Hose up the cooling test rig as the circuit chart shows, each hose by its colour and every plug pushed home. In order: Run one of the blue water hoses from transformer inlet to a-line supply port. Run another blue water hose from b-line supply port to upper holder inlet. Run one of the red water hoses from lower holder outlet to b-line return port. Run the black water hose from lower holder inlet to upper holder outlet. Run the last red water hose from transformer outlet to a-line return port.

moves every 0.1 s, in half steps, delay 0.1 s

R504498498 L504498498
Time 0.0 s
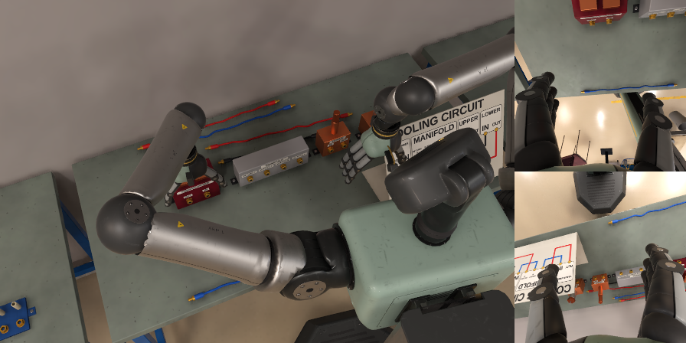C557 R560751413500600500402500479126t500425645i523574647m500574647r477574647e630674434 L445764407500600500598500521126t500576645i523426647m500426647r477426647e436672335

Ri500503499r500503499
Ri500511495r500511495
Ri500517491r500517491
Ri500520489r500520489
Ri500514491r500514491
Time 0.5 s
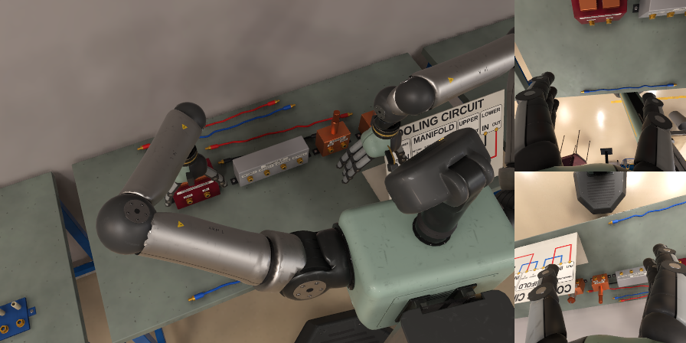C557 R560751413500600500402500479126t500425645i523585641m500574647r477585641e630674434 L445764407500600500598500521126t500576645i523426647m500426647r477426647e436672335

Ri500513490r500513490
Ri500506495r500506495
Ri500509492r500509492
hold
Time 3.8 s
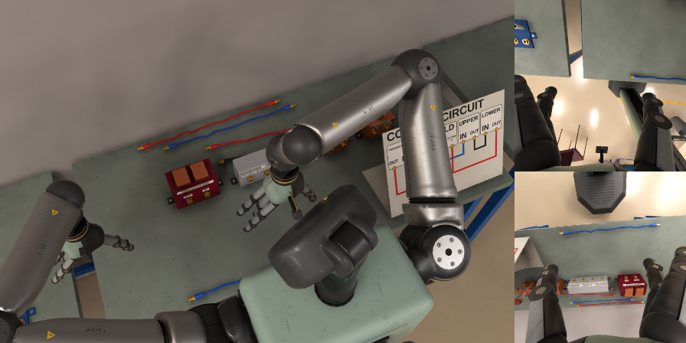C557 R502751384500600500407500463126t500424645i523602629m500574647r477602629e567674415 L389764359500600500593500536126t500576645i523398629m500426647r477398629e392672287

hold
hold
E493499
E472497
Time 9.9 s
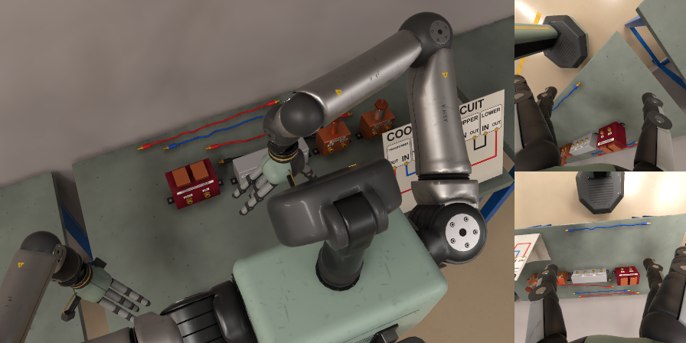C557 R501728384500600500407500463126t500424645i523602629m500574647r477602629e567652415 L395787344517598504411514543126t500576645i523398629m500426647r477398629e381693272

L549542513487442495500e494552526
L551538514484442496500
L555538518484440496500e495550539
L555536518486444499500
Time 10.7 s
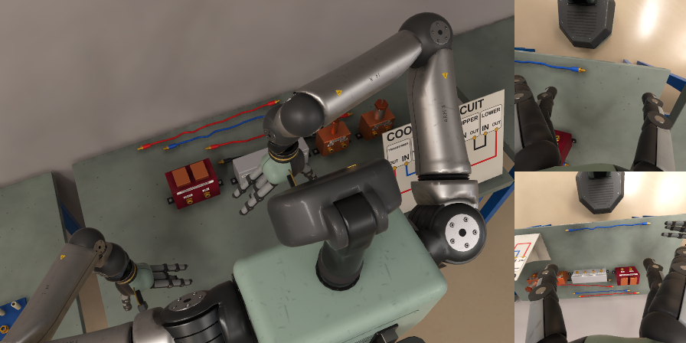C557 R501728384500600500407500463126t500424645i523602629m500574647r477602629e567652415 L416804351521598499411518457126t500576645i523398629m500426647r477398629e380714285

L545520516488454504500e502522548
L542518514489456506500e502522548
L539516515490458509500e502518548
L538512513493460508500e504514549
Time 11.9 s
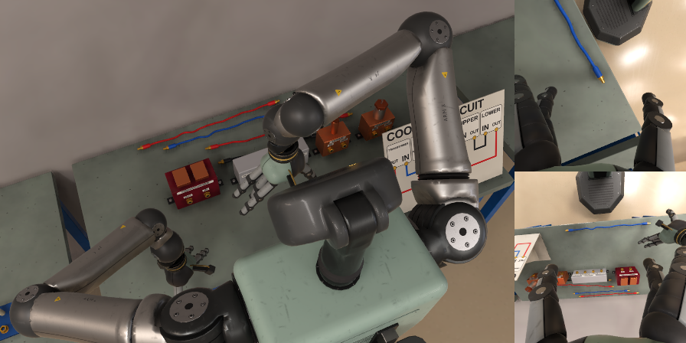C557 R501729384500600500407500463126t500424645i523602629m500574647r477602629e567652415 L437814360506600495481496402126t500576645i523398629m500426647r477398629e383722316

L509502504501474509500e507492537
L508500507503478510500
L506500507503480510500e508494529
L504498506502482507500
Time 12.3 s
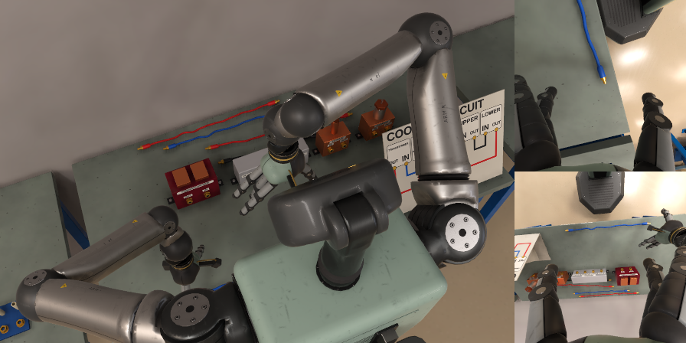C557 R501729384500600500407500463126t500424645i523602629m500574647r477602629e567652415 L438815362499600496500496400126t500576645i523398629m500426647r477398629e384721323

L503500503502484507500e508492524
L504500501502486507500
L503498503502488505500e505494519
L501500503502490505500
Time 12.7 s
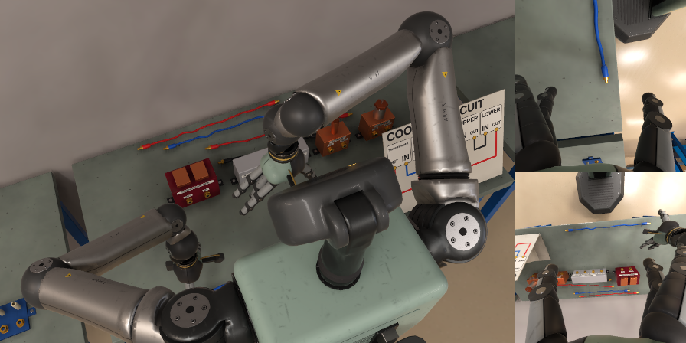C557 R501729384500600500407500463126t500424645i523602629m500574647r477602629e567651415 L438815363494600497513498401126t500576645i523398629m500426647r477398629e386720328

L501498503503494503500
L503498499501496503500
hold
hold
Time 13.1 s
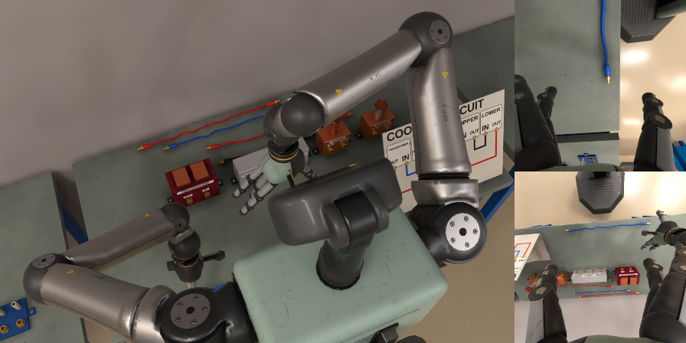C557 R501728384500600500407500463126t500424645i523602629m500574647r477602629e567652415 L438815364492600498519500402126t500576645i523398629m500426647r477398629e386719330

hold
hold
hold
L503496497
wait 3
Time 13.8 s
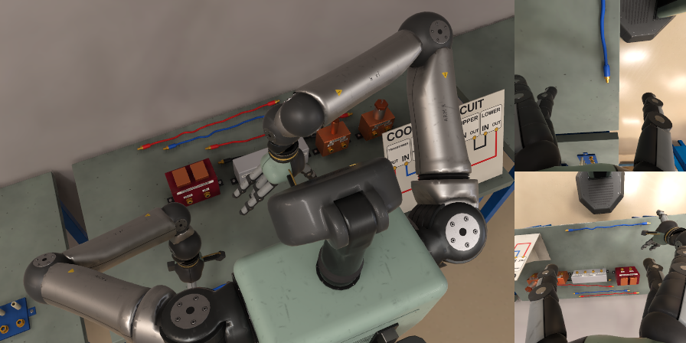C557 R501728384500600500407500463126t500424645i523602629m500574647r477602629e567652415 L438815364492600498519500402126t500576645i523398629m500426647r477398629e386719330

R504502500500502500500t500503500m500497500e503496499 L503500499t500497500m500504500e501490509
R506508500500504500500t500507500m500493500e508492497 L503500499500498500500t500493500m500507500
R508516501502506501500t500510500m500490500 L504500500t500490500m500510500e501488509
R513524501502510501500t500511500m500490500e508500501 L505500498t500489500m500510500
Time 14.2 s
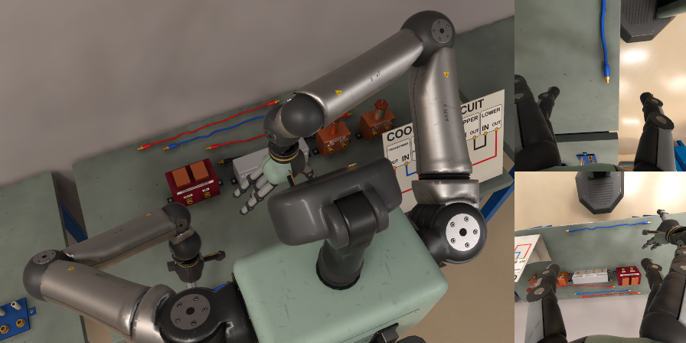C557 R502730384500600500406500465122t500429645i523602629m500569647r477602629e568650415 L438815364492600498520500402122t500571645i523398629m500431647r477398629e386718331

R516532504500516500500t500510500m500490500e515498500 L503502497502498501500t500490500m500511500e501488509
R521538506500520500500t500508500m500489500e520496497 Lt500492500m500511500
R526546506502522501500t500506499m500489499e520494497 L503502497500498500500t500494500m500511500e503490510
R529554507502526501500t500506499m500489499e517504505 L504504495500496500500t500494500m500511500
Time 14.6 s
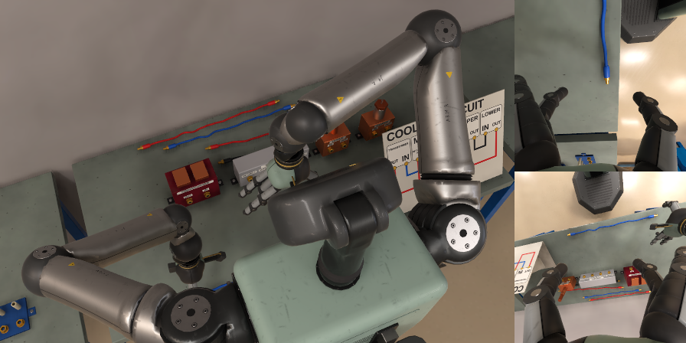C557 R505738386501600501403501478098t500440646i523602629m500556647r477602629e570650414 L438816363492600498521500402098t500560646i523398629m500444647r477398629e386716332

R529556507501528503500t500506500m500489500 L503506497500496500500t500494499m500511500
R529560507501528503500t500507500m500489500 L501508496500496500500t500493499m500511500
R529560507502526501500t500508500m500489501 L501506496500496500500t500492499m500511500
R529562507503528499500t500509500m500488500 L501504496t500491500m500512500
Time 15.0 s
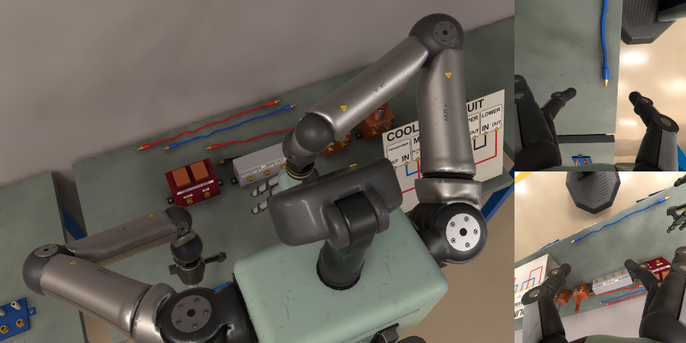C557 R511751387500600501400500498079t500446645i523602629m500543647r477602629e573654417 L439818363492600498524500403079t500553645i523398629m500457647r477398629e387715333

R529564509503528499500t500509500m500488500e502538518 L501504496500496500500t500491500m500512500
R528564511502528501500t500509500m500488500 L502506494t500491500m500512500
R528558511502528501500t500509500m500489500 L502506494500496500500t500491500m500511500e502498505
R530558510502528501500t500509500m500495500 L504506495t500491500m500506500
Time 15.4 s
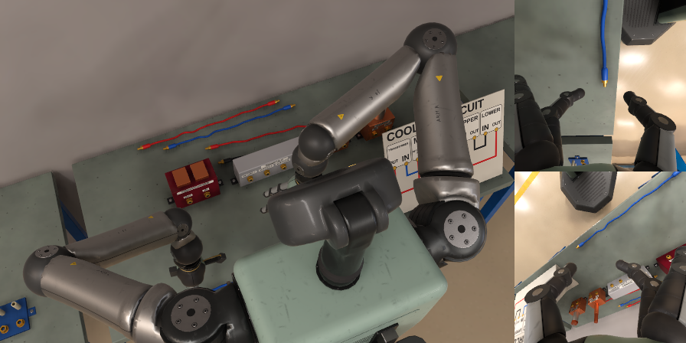C557 R517765390501600503402500520057t500455645i523602629m500530647r477602629e574663421 L439819362492600498527500404057t500544645i523398629m500470647r477398629e387716332

R529554509502528501500t500509500m500496500 L503506497500496500500t500490500m500504500
R526554510503528499500t500510500 L504508495499496502500t500489500
R527554508503528499500t500512500 L504506495t500488500
R528556505503528499500t500502499m500496499e506540511 L502504494500496500500t500498500m500505499
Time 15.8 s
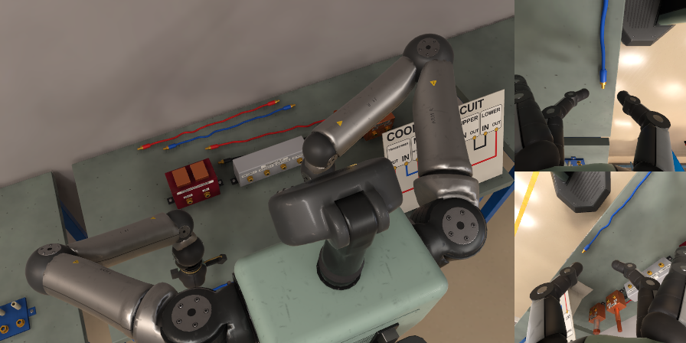C557 R522778393502600503409501541042t500465645i523602629m500525647r477602629e576673425 L439821361491600497529500404041t500534645i523398629m500476647r477398629e387717333

R528558505503528499500t500509498i500497503m500486496r500497503 L502504494t500492498i500502502m500515496r500502502
R528558507502528501500t500503500i500500499m500499500r500500499 L503504497502496501500t500498500i500500499m500499500r500500499
R529560507502528501500t500505500m500503501 L503506497t500497499m500499500
R530562510503528499500i500501499r500501499e523560507 L503506497500496500500t500497501m500492502
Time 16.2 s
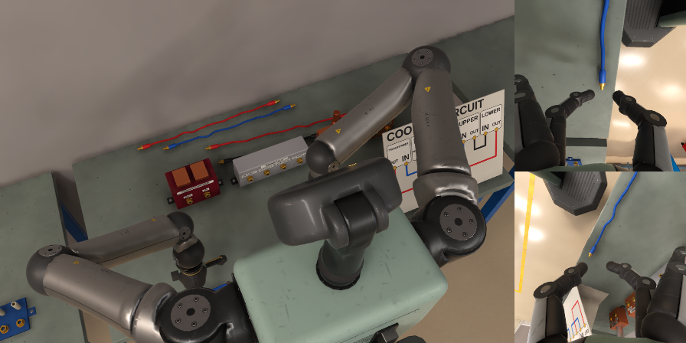C557 R528791394504600504420501560028t500472645i523601631m500518645r477601631e578683427 L439822361491600498532500405028t500528645i523399631m500482645r477399631e387718333

R530562510503528499500t500502500 L501506496i500496496r500496496
R529560509503528499500i500502498r500502498 L501506496500496500500t500498500i500496496r500496496
R527558508502528501500i500504497r500504497 L502506494500496500500t500499500i500496496r500496496
R524552510502528501500 L504504495500496500500
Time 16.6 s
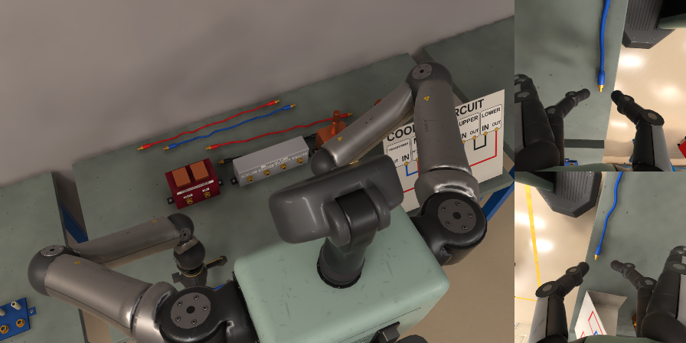C557 R535805397506600504435501576032t500474645i523600632m500524647r477600632e583695428 L439824360492600497535500406032t500526645i523401632m500477647r477401632e388718333

R526554510503528499500 L504506495
R523554511503526499500i500501499r500501499e529554492 L501506496500498500500
R520550508500522500500 L501506496502496501500i500496496r500496496
R519546505500520500500e530548488 L501504498
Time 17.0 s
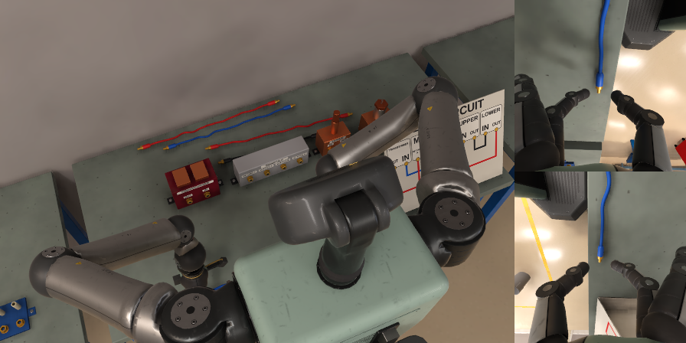C557 R540817400508600504452500588032t500474645i523603629m500524647r477603629e588705427 L440826360492600497537500407032t500526645i523402633m500476647r477402633e388719333

R516536504502516501500 L501502498500498500500
R516528504500512500500e521532489 L501502496i500496496r500496496
R509518504500508500500
R506510502502506501500 L501500498
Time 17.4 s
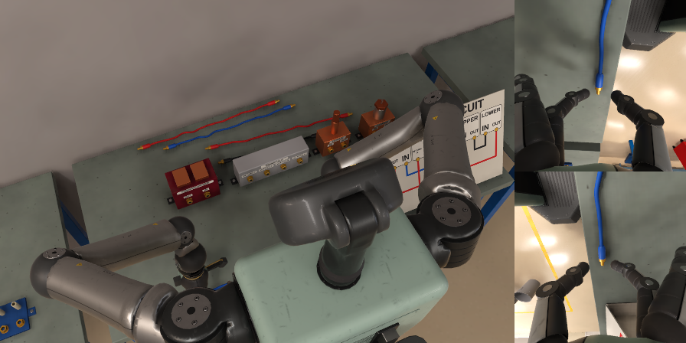C557 R543825401508600503462501592032t500474645i523603629m500524647r477603629e594714424 L440827359491600497538500408032t500526645i523402633m500476647r477402633e388720333

R503502499 L501500498
Li500496496r500496496
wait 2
Lr500494494
Li500496496
R501498496
Lr500496496
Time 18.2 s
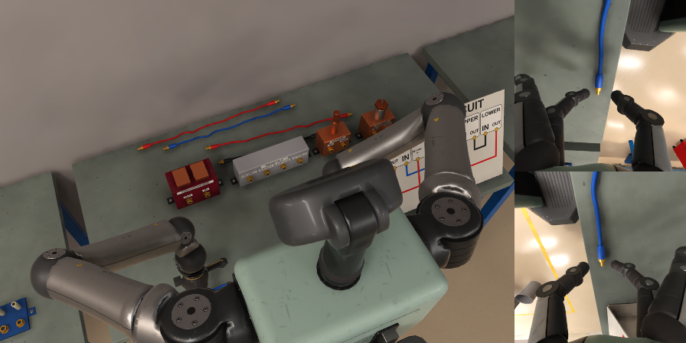C557 R543826401508600503463500593032t500474645i523603629m500524647r477603629e595715424 L440827359491600497538500408032t500526645i523402633m500476647r477401633e388721333

hold
Li500496496
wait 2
R501504498 L503502499r500496496
R500510500 L502508501
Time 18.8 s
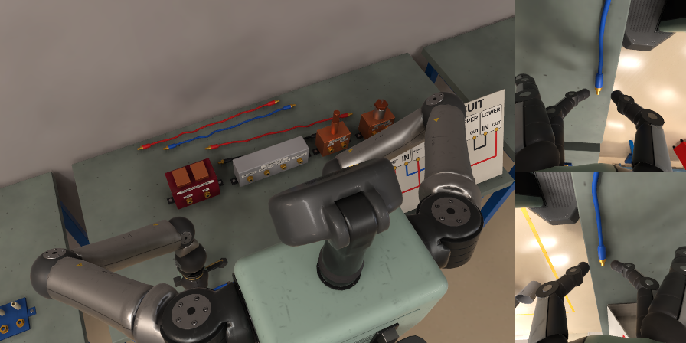C557 R544826401508600503463500593032t500474645i523603629m500524647r477603629e595715424 L440827359491600497538500408032t500526645i523403634m500476647r477402633e388721333

R500516500 L500514500i500496497
R500518500e501522492 L500516500
R502520501500498500500 L501516498r500496496
R502520501e506524491 L502516501i500496496
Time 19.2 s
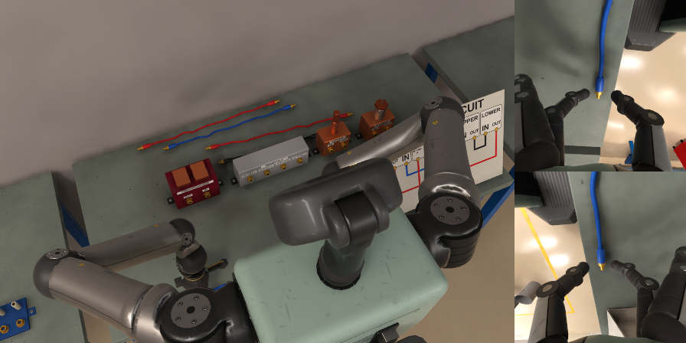C557 R543830401508600503463500593032t500474645i523603629m500524647r477603629e595718423 L440830360492600497538500408032t500526645i523401632m500476647r477402633e389722333

R502522501 L502516501
R501522498500500500500 L500514500500502500500i500496497
R500516500 L500512500r500496496
R500512500 L501508498
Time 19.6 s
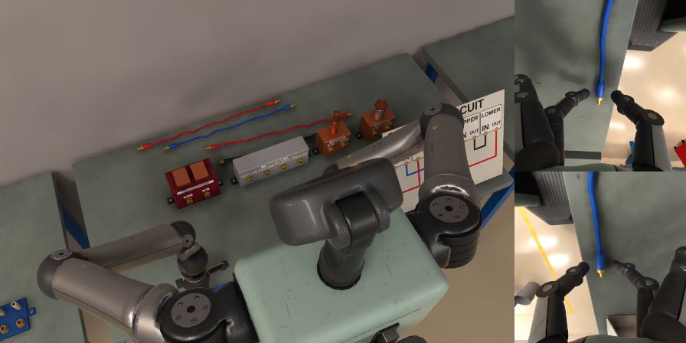C557 R544835402508600503463500593032t500474645i523603629m500524647r477603629e596722422 L440834360491600497537500407032t500526645i523400631m500476647r477402633e389724333

R502506501500500500500 L501504498i500499499
L501500498
Lr500496496
hold
hold
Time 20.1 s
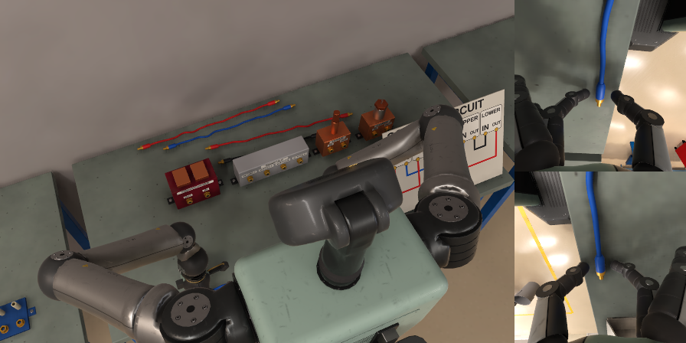C557 R544836402508600503463500593032t500474645i523603629m500524647r477603629e596723421 L440835360491600497537500407032t500526645i523398629m500476647r477403634e390725333

L501500498
R499498497 L501502498
L501502498501500498500r500496496
L503502499
L503502499
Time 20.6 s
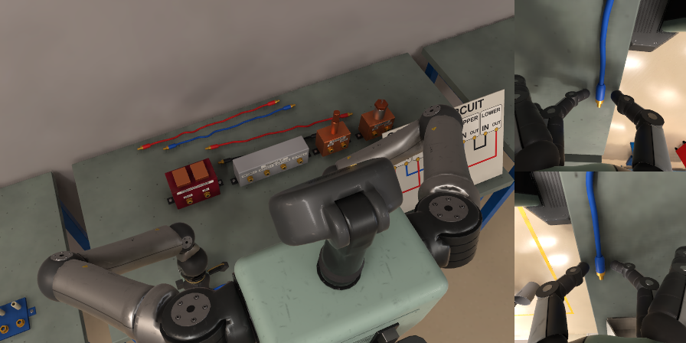C557 R543836402508600503463500593032t500474645i523603629m500524647r477603629e596723421 L440835360492600497537500407032t500526645i523398629m500476647r477403634e389725333

R501500498 L501502498
L501502498r500496497
L501502498
L501502496
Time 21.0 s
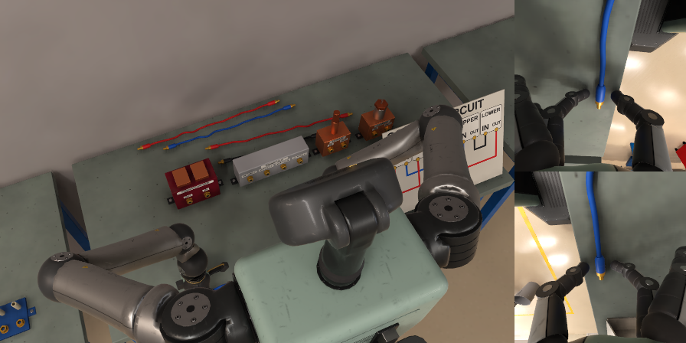C557 R543836402508600503463500593032t500474645i523603629m500524647r477603629e595723421 L440836360492600497537500407032t500526645i523398629m500476647r477402634e389726333

R501500498 L501502496r500496496
R501502498 L501502498r500496497
R501498498 L501498498
hold
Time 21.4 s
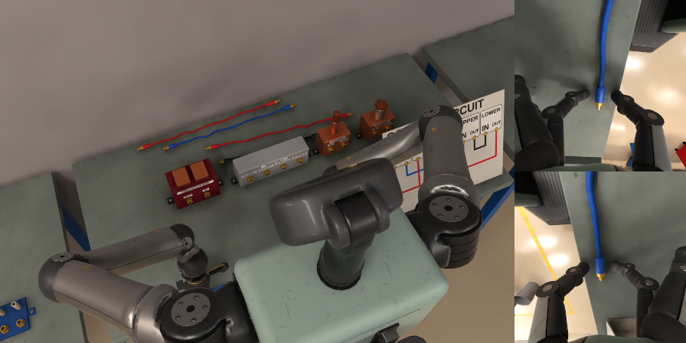C557 R543836402508600503463500593032t500474645i523603629m500524647r477603629e595724421 L440836360492600497537500407032t500526645i523398629m500476647r477399631e390726332

hold
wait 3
Rt500502500m500497500 Lt500497500m500503500
Rt500505500m500495500 Lt500495500m500506500
Rm500495500 Lt500495500
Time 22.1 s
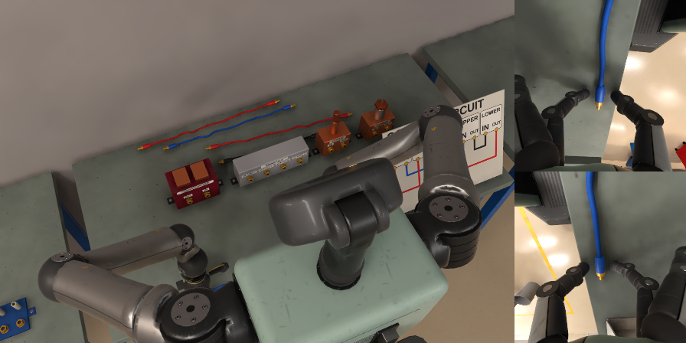C557 R543836402508600503463500593030t500475645i523603629m500523647r477603629e595724421 L440836360492600497537500407030t500525645i523398629m500477647r477397629e390726332

Rt500505500m500495500 Lt500495500m500506500
Rt500505500m500495500 Lt500495500m500506500
Rt500505500m500495500 Lt500495500m500506500
Rt500504500m500495500 Lt500495500m500506500
